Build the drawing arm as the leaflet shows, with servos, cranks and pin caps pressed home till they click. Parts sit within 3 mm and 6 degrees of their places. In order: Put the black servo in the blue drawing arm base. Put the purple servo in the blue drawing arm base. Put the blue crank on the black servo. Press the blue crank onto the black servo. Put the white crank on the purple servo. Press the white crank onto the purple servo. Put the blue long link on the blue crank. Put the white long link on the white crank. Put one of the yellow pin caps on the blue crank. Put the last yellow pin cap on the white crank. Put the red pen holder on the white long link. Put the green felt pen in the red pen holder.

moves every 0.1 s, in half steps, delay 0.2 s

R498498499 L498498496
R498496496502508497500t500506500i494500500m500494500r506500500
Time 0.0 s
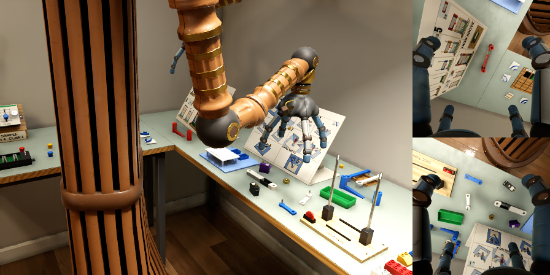C521 R576608527500600500484500599195t500390679i609500679m500609679r391500679e508570455 L487577679500600500516500401195t500610679i610500679m500390679r390500679e560471616

R498490496508520493500t500512500i489500500m500489500r511500500
R497490498509540494500t500511500i489500500m500489500r511500500
R495494496506562499500t500508500i489500500m500489500r511500500
R497498498504574501500t500505500i489500500m500489500r511500500 L498498499
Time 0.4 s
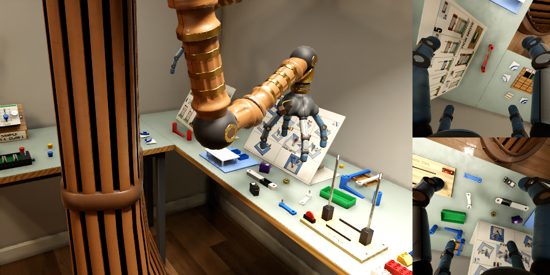C521 R576607527503600504500496600178t500402679i599500679m500599679r401500679e506571453 L487577679500600500516500401195t500610679i610500679m500390679r390500679e560471616

R500498497503576502500t500505500i489500500m500489500r511500500
R501498498503578502500t500506500i489500500m500489500r511500500
R498498499503578502500t500507500i489500500m500489500r511500500
R497494498503564502500t500508500i489500500m500489500r511500500
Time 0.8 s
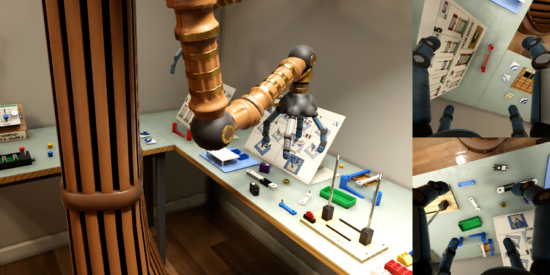C521 R576607527505600504556494583157t500409679i585500679m500585679r415500679e505571453 L487577680500600500516500401195t500610679i610500679m500390679r390500679e560471616

R498490496504542501500t500508500i489500500m500489500r511500500
R500490497504522498500t500509500i489500500m500489500r511500500
R497494498503508500500t500509500i488500500m500488500r512500500
R497498498t500509500i488500500m500488500r512500500
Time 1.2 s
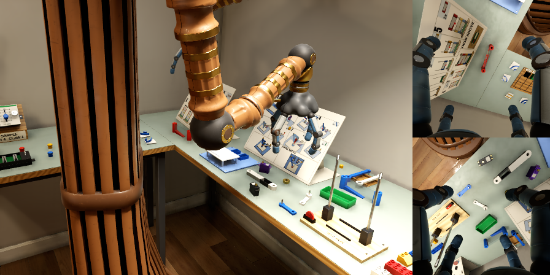C521 R576605527506600505581493558133t500419679i572500679m500572679r428500679e504571453 L487577679500600500516500401195t500610679i610500679m500390679r390500679e560471616

Rt500509500i488500500m500488500r512500500
Rt500511500i488500500m500488500r512500500
Rt500512500i487500500m500487500r513500500
Rt500512500i487500500m500487500r513500500
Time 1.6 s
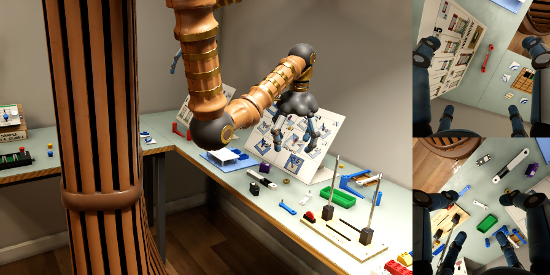C521 R576605527505600505582493557106t500432679i557500679m500557679r443500679e504571453 L487577680500600500516500401195t500610679i610500679m500390679r390500679e560471616

R496498495t500513500i487500500m500487500r513500500
Rt500513499i487500499m500487499r513500499
Rt500513499i488500499m500488499r512500499
R498498499t500513500i494500500m500494500r506500500
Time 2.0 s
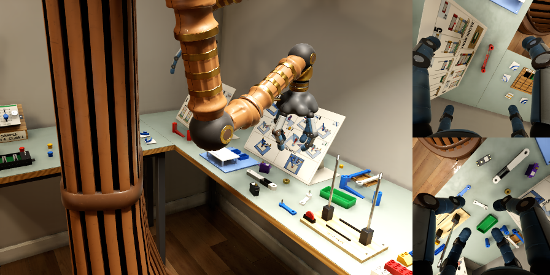C521 R576605527505600505582493557073t500449679i541500679m500541679r459500679e504571452 L487577679500600500516500401195t500610679i610500679m500390679r390500679e560471616

Rt500512500i495500500m500495500r505500500
Rt500505500i499500500m500499500r501500500
R497504498t500502499i493500498m500493498r507500498 L497504498
R498518496t500503500i499500500m500499500r501500500e502516504 L497516498e500520500
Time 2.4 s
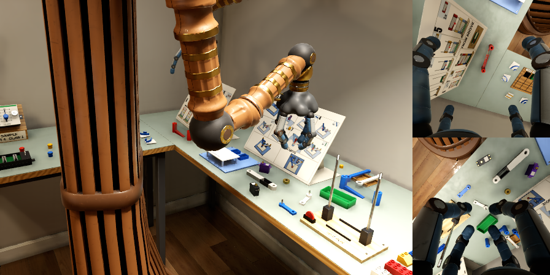C521 R576605527505600505582493557051t500463679i534500679m500534679r466500679e504571453 L487577680500600500516500401195t500610679i610500679m500390679r390500679e560471616

R498534496t500502499i498500499m500498499r502500499e502534504 L498532496e501536498
R498546499t500499501i502500501m500502501r498500501e502542504 L498546496e501548498
R501546498t500499500i501500500m500501500r499500500e503540502 L500546497e500546500
R500542497t500503499i496500499m500496499r504500499e503540502 L498542499e500544500
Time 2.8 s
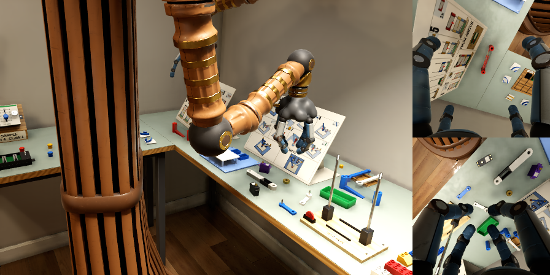C521 R576612527505600505582493557047t500464678i531500678m500531678r469500678e504577453 L487584679500600500516500401195t500610679i610500679m500390679r390500679e560478616

R498540496t500507497i491500496m500491496r509500496e503540502 L497538498e500542500
R497538498t500508497i489500495m500489495r511500495e503540502 L497536498e500542500
R497534498t500500502i505500502m500505502r495500502e504540505 L498532496e501540498
R497524498t500497501i505500502m500505502r495500502e507536508 L498524496e502534497
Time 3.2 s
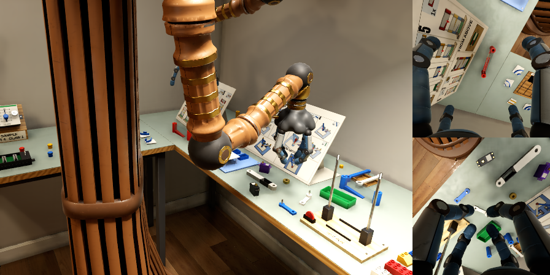C521 R576623527505600505582493557033t500471676i523500675m500523675r477500675e504586452 L487595680500600500516500401195t500610679i610500679m500390679r390500679e560487616

Rt500497503i508500504m500508504r492500504
Rt500499501
R500498497i503500501m500503501r497500501
hold
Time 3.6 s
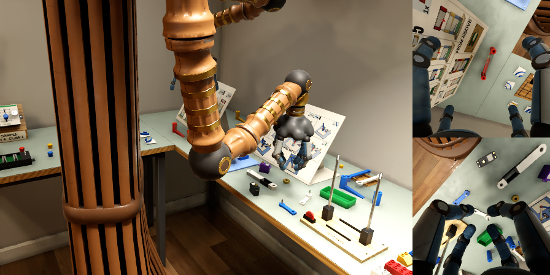C521 R576625527505600505582493557044t500467679i531500679m500531679r469500679e504591453 L487597679500600500516500401195t500610679i610500679m500390679r390500679e560491615

hold
B500501501
B502504509
B505509523
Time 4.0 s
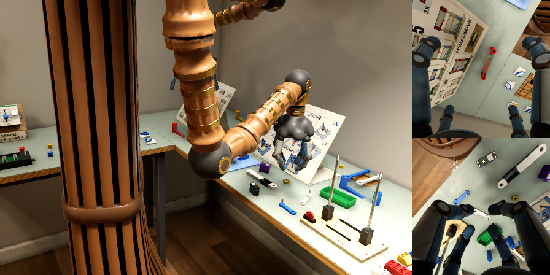C521 R576625527505600505581493557045t500467679i533500679m500533679r467500679e504591453 L487597679500600500517500401195t500610679i610500679m500390679r390500679e560491616

B509516538
R498500503498500499500 B511522550
B513526560
B514529567
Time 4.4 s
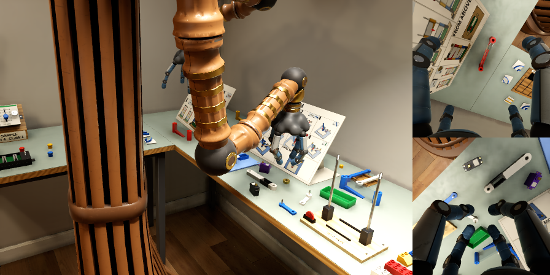C521 R574625546505600506575492566045t500467679i533500679m500533679r467500679e510591465 L469597688500600500527500404195t500610679i610500679m500390679r390500679e549491633

L497498498 B514530570
B514529569
B513527566
B512524558
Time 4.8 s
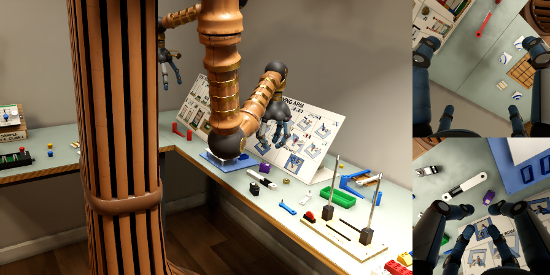C521 R563625584504600506560493580046t500467679i533500679m500533679r467500679e518591490 L431597701500600499546500411195t500610679i610500679m500390679r390500679e520491663

B510520547
B508515535
B504508520
hold
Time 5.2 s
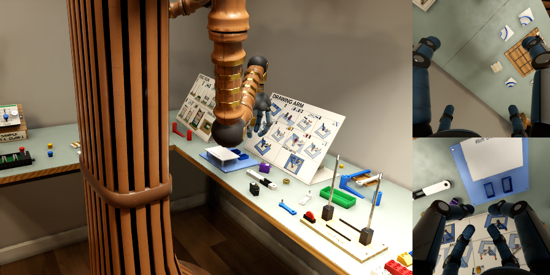C521 R551625608503600507547493588046t500467679i533500679m500533679r467500679e520591509 L403597704500600500559500419195t500610679i610500679m500390679r390500679e497491680

R502498494
hold
hold
hold
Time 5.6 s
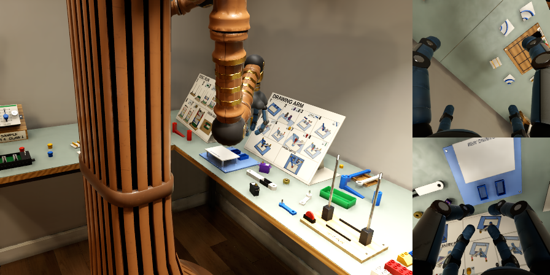C521 R550625608503600507546492588046t500467679i533500679m500533679r467500679e520591510 L401596703500600500560500420195t500610679i610500679m500390679r390500679e496490681

hold
hold
hold
hold
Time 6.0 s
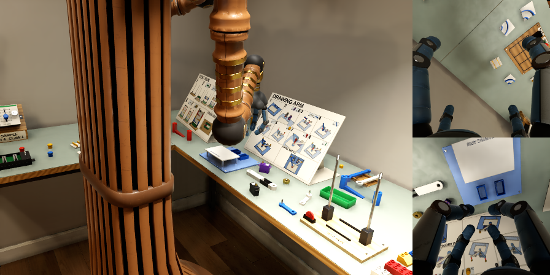C521 R550625609503600507546493588046t500467679i533500679m500533679r467500679e520591510 L401597704500600500560500420195t500610679i610500679m500390679r390500679e495491681

R500502470
R499508442
R501512410499500502500
R501514387497500500500
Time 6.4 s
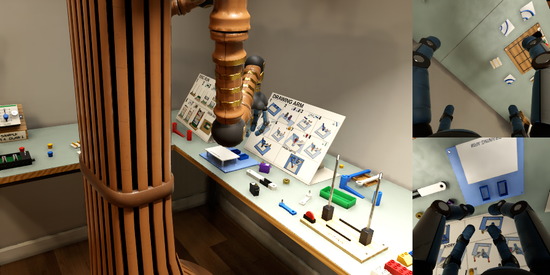C521 R550626601503600507546493588046t500467679i533500679m500533679r467500679e519592505 L401597704500600500560500420195t500610679i610500679m500390679r390500679e495491681

R501516377496500502500
R500518374496500502500
R500518374494500501500
R502518376494500501500
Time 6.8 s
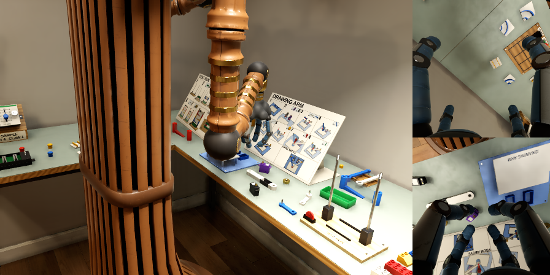C521 R550630574501600505546495589046t500467679i533500679m500533679r467500679e512593482 L401597704500600500560500420195t500610679i610500679m500390679r390500679e495491681

R502518376494502501500
R500522374494502501500
R501530387496500502500
R500538407496500502500e474474425
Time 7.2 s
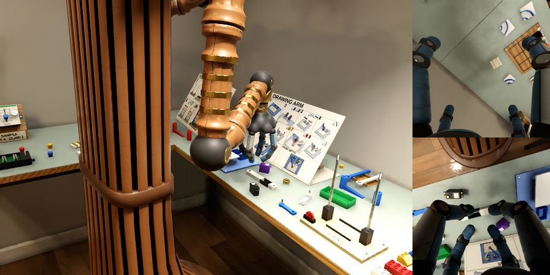C521 R550635547501600502547498588046t500467679i533500679m500533679r467500679e502590459 L401597704500600500560500420195t500610679i610500679m500390679r390500679e495491681

R501540443
R501536476
R499522494
hold
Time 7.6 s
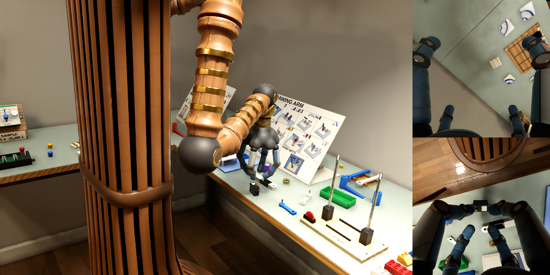C521 R550642537500600501547499588046t500467679i533500679m500533679r467500679e498585447 L401597704500600500560500420195t500610679i610500679m500390679r390500679e495491681

hold
hold
R499518494
R502536494500498500500 L500498497
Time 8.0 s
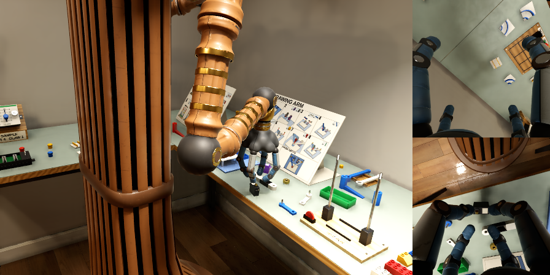C521 R550643537500600500547500588046t500467679i533500679m500533679r467500679e498585447 L401597704500600500560500420195t500610679i610500679m500390679r390500679e495491681

R501538496
R498534499
R498528499
R500520497
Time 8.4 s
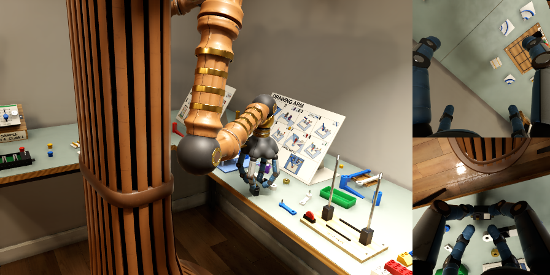C521 R550651537500600500546500589046t500467679i533500679m500533679r467500679e498585447 L401597704500600500560500420195t500610679i610500679m500390679r390500679e495491681

hold
R500502497
hold
Rt500505500i495500500m500495500r505500500
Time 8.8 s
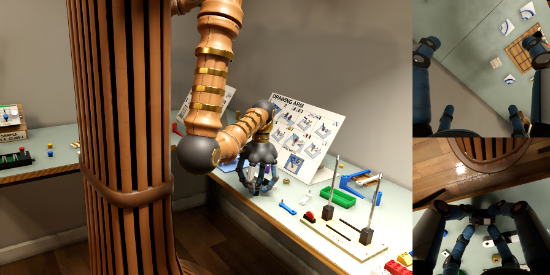C521 R550654537500600500546500589046t500467679i533500679m500533679r467500679e497585446 L401597704500600500560500420195t500610679i610500679m500390679r390500679e495491681

hold
Rt500505500i495500500m500495500r505500500
Rt500505500i495500500m500495500r505500500
Rt500505500i495500500m500495500r505500500
Rt500503500i495500500m500495500r505500500
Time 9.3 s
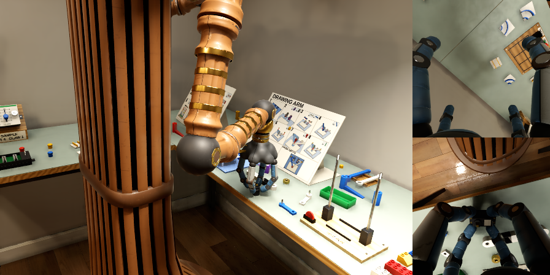C521 R550654537500600500546500589034t500474679i527500679m500527679r473500679e497585446 L401597704500600500560500420195t500610679i610500679m500390679r390500679e495491681

Rt500504498i495500497m500495497r505500497
Rt500509495i487501493m500487493r513500493
Rt500514492i480501488m501480488r521499488
Rt500514492i481502489m502481489r521497488
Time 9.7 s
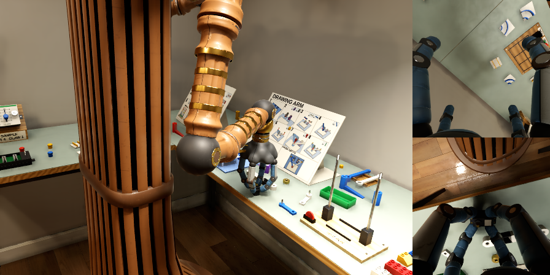C521 R550654537500600500546500589028t500476679i524499678m499524678r476502678e497585446 L401597704500600500560500420195t500610679i610500679m500390679r390500679e495491681

Rt500512493i484504491m504483491
R500488497i487507493m505485492r519493489
R500468497500498500500i486508493r519492489
R500444507500490500500i486509493
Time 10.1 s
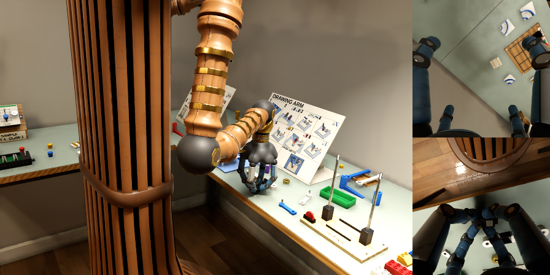C521 R550653537500600500546500589022t500479677i520496676m497521676r477504677e497585446 L401597704500600500560500420195t500610679i610500679m500390679r390500679e495491681

R496424525500474500500r519491489
R493428552500458500500
R488454584500446500500i486510492m506485492r519489489
R486478607500438500500
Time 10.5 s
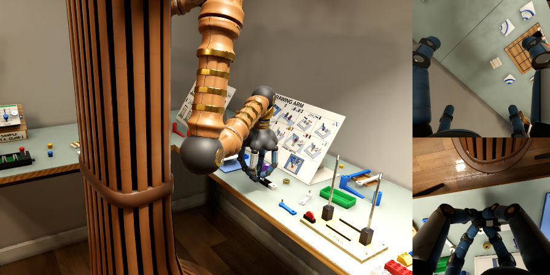C521 R549639543500600501529499596022t500479677i520496676m497521676r478504677e502587451 L401597704500600500560500420195t500610679i610500679m500390679r390500679e495491681

R485492615500432500500i486511492m507485492r519488489
R485498612500428500500
R483498608502426501500t499511494i486512492r519488489
R483498608502426501500
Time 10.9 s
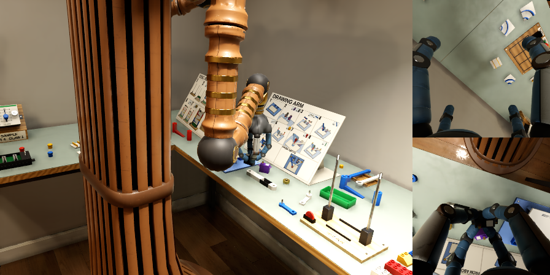C521 R546636568500600500478500598023t500479677i520496676m497521676r477503677e512593472 L401597704500600500560500420195t500610679i610500679m500390679r390500679e495491681

R483500608503428500500t499511494i486513492m508485492r519486489
R485500612503428500500
R484498616503430500500
R484500616503434500500t499511494i486514492m509485492
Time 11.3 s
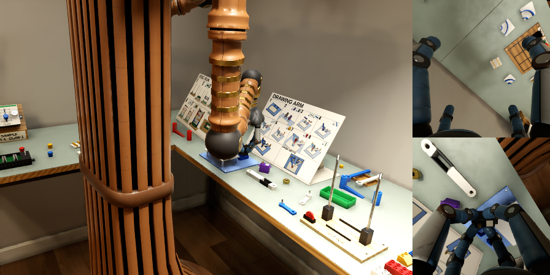C521 R543637592499600500429499571023t500479677i520497676m497521676r477503677e516593495 L401597704500600500560500420195t500610679i610500679m500390679r390500679e495491681

R484504613503442500500
R487514596503456500500
R492528570503470500500
R496536538503484500500t499511494m510484492
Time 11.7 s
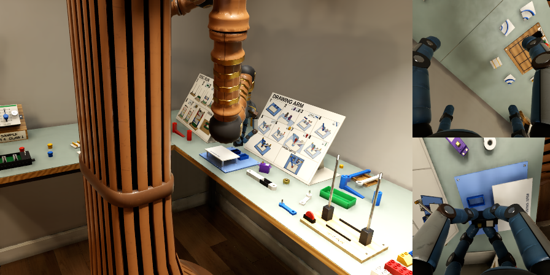C521 R540638617499600499406499534023t500479677i520497676m497521677r477503677e518589518 L401597704500600500560500420195t500610679i610500679m500390679r390500679e495491681

R499534512
R501524498t499511494m511484491
R501510496t499511494
R500500497503500500500t499511494
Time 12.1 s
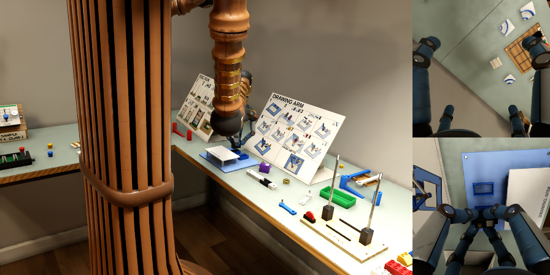C521 R539646623499600500404499527023t500479677i520497676m497521677r477503677e518588522 L401597704500600500560500420195t500610679i610500679m500390679r390500679e495491681

Rt499511494
Rt499511494m512484491
R500500497t498511494
R497502500t498511494
R496504502t498511494
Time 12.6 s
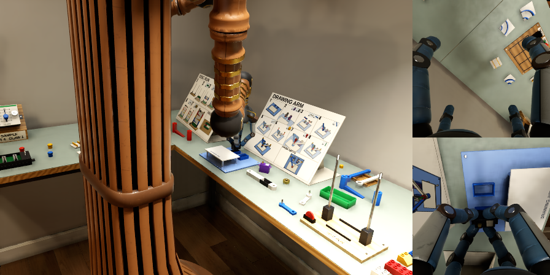C521 R539646623499600501404499526023t500479677i521497676m497521677r477503677e518588521 L401597704500600500560500420195t500610679i610500679m500390679r390500679e495491681

R496506502t498511494m513484491
R497508500t498511494
R498508499t498511494
R498506499t498511494
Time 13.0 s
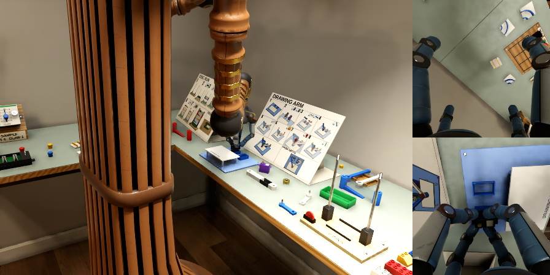C521 R539647624499600501404499526023t500479677i521497676m498521677r477503677e518588522 L401597704500600500560500420195t500610679i610500679m500390679r390500679e495491681

R500508497t498511494
R500508497t498511494m513484491
R500508497t498511494m514484491
R501508496t498511494
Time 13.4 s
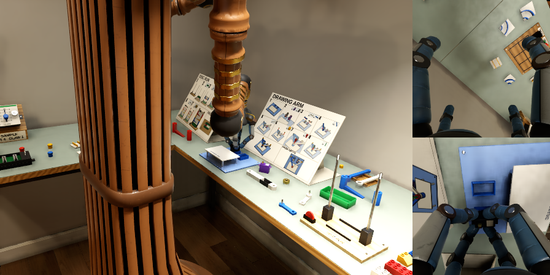C521 R539650624499600501404499526023t500479677i521497676m497521677r477503677e518588521 L401597704500600500560500420195t500610679i610500679m500390679r390500679e495491681

R501508496t498507496i492511495m511490494r512489493
R501506496t498508496i491511495m511489494r513489493
R500506497t498509495i489512494m512487493r516488491
R500504497t498511494i486513492m512485491r518487489
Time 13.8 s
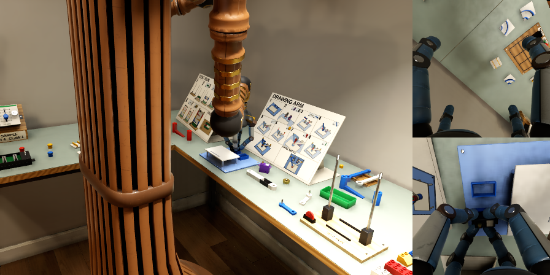C521 R539651624499600501404499527023t500478677i521497677m498522677r477503677e518588521 L401597704500600500560500420195t500610679i610500679m500390679r390500679e495491681

R500504497t498512494i485513492m512484491r519487489
Rt498511494i485514492r519486489
R501506496t498511494m513484491
R501506496t498511494
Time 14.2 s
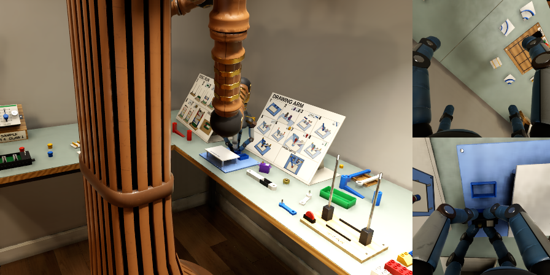C521 R539652624499600501404499527023t500479677i521497676m498521677r478503677e518588521 L401597704500600500560500420195t500610679i610500679m500390679r390500679e495491681

R500498497t498511494
Rt498511494
Rt498511494m514484491
Rt498511494
Rt498511494
